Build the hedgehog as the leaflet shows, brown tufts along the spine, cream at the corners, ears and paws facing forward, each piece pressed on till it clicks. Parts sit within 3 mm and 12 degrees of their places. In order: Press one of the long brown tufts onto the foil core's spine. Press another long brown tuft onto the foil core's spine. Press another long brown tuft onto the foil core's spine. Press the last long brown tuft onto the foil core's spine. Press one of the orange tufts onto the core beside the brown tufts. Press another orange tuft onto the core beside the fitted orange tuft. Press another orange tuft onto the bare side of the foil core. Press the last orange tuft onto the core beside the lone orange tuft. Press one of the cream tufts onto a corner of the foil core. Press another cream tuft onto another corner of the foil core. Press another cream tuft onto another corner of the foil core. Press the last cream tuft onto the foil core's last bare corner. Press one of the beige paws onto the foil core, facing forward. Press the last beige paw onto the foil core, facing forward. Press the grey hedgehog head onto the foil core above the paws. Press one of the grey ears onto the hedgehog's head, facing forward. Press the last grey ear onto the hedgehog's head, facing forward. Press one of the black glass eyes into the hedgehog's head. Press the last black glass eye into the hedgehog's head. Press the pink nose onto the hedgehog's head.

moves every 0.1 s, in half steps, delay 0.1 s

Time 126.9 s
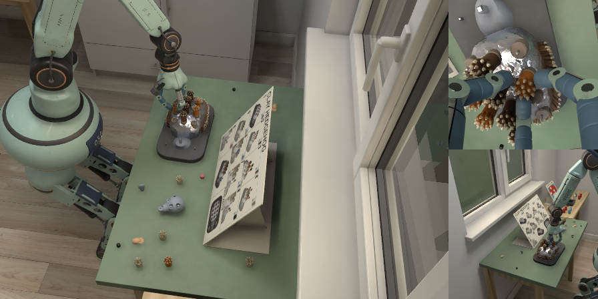C551 R466768517507599487449515585027t500479646i519511646m481511646e412635511

R503440453
R503460429500502502500
R501484411
R502500403498504500500
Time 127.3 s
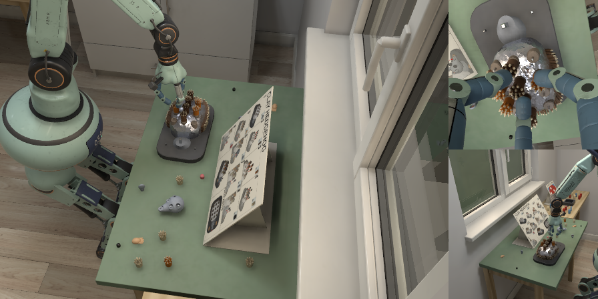C551 R467758505507599488450514585028t500478647i519511646m481511646e404632507

R502502403498508498500
R502502401496512498500
R502502403496512500500t500499500i501501500m499500501
R503504405496512500500
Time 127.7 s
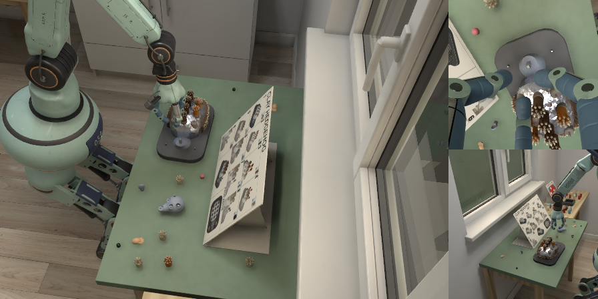C551 R467758484507599487456515588028t500478647i519511646m481511646e406633505

R501506407496512500500t500499500i501501500
R498504404496512498500
R498504404496512498500t500499500i501500500m499500500
R500504403494514501500
